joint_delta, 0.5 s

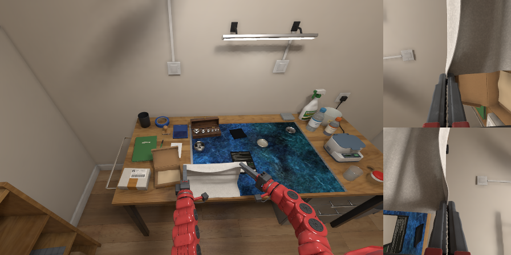R joints -3 1 29 15 -29 19 172, 618 -267 943, 82 55 -13, 15 1 99, 2. L joints -4 -4 -26 24 -33 0 71, 615 11 940, 99 1 -15, -15 0 -99, 2. Torso joints 760. Camera 165 -5 1632, 73 -3 -68, -4 -100 0

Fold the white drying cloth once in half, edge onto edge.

R354569484395370544456498 L721526490432474500464498
